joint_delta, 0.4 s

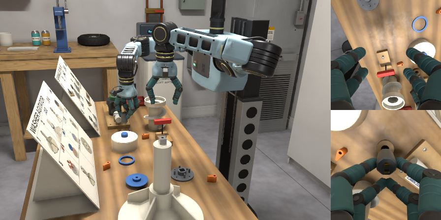R joints 87 4 -91 77 -92 88 -57, 461 58 85, 0 0 -100, 64 -77 0, 21, tips 19 -18 130, 19 19 131, -19 5 130, -19 -5 130. L joints 144 75 -125 123 -70 98 31, 370 300 229, 0 -1 -100, 97 -25 0, 59, tips 19 38 131, 19 -38 131, -19 -38 131, -19 38 131. Torso joints 625. Base. Camera 636 1230 568, -26 -89 -37, -96 27 2

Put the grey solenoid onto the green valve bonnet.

R535538527527529538311485t500525488i500460475m500467474r500533474 L500500500500500500500501t500500500i500500500m500500500r500500500 B500500500
